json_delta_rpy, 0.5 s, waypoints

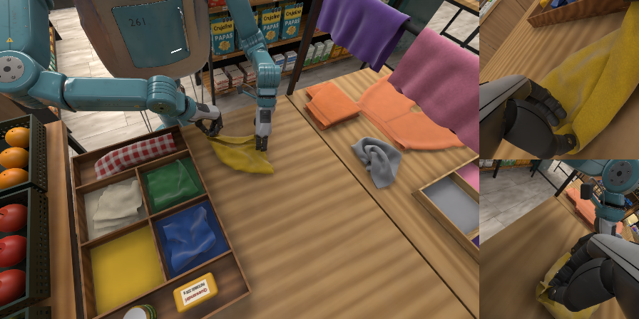R 442 49 833, 0 0 -100, 0 100 0, 0, tips 12 42 123, 17 53 125, 3 52 124. L 502 210 766, -5 2 -100, -93 37 6, 25, tips 15 -31 124, 21 -71 125, 4 -70 125. Base. Camera 884 -71 1379, -47 26 -85, 42 91 4

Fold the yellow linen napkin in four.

{"right": {"position": {"x": 0.4, "y": 0.1, "z": -0.4}, "thumb": {"thumb_x": 6.5, "thumb_y": 21.5, "thumb_z": -9.5}, "index": {"index_x": 2.9, "index_y": -14.2, "index_z": -6.2}, "middle": {"middle_x": 1.2, "middle_y": -7.5, "middle_z": -3.6}}, "left": {"position": {"x": -12.7, "y": 5.5, "z": -1.3}, "rotation": {"roll": -0.1, "pitch": -0.2, "yaw": -0.4}, "grip": 0.95, "thumb": {"thumb_x": -0.1, "thumb_y": 36.1, "thumb_z": 0.1}, "index": {"index_x": -0.1, "index_y": -30.9, "index_z": -0.1}, "middle": {"middle_x": 0.0, "middle_y": -32.1, "middle_z": -0.5}}, "base": {"forward": 0.2, "left": 0.1, "turn_left": 0.0}}
